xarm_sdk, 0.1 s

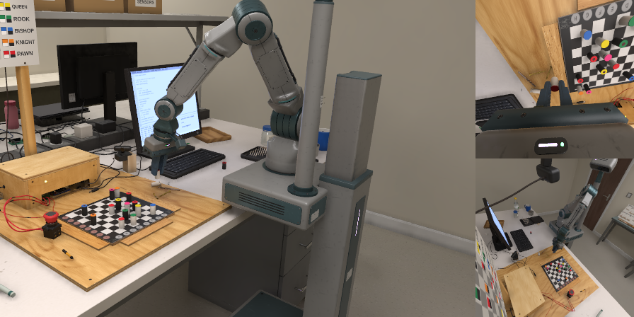R 367 299 113, 24 -2 -97, 11 99 0, 15. Base. Camera -580 1248 622, 53 -78 -33, -82 -57 6
arm.set_servo_cartesian([367.3, 299.2, 112.9, 179.8, 14.0, 173.7])
arm.set_gripper_position(119)
base.move(0.0, 0.0, 0.0)

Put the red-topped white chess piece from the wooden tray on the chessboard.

arm.set_servo_cartesian([354.1, 347.6, 95.8, 179.5, 14.0, 173.8])
arm.set_gripper_position(3)
base.move(-0.1, 0.0, 0.0)
